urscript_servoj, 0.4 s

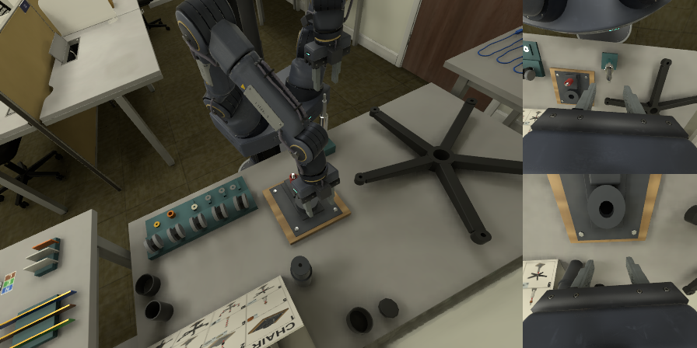R joints -20 34 -20 101 -19 37 24, 517 -198 818, 22 -2 -98, 15 99 1, 59. L joints -51 11 -5 107 -13 76 39, 295 31 987, 0 0 -100, 20 98 0, 50. Torso joints 404. Base. Camera 737 -421 1426, -56 22 -80, 57 80 -18
servoj([-0.3438, 0.5859, -0.3425, 1.7587, -0.3263, 0.6465, 0.4255]) # right
rq_move(119) # right
servoj([-0.8976, 0.1980, -0.0948, 1.8741, -0.2312, 1.3327, 0.6858]) # left
rq_move(139) # left
set_torso([0.404])
set_base([0.000, 0.000, 0.0000])

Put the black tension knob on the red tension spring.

servoj([-0.2534, 0.7357, -0.3122, 1.5287, -0.3262, 0.5716, 0.3510]) # right
set_base([0.000, 0.000, 0.0001])
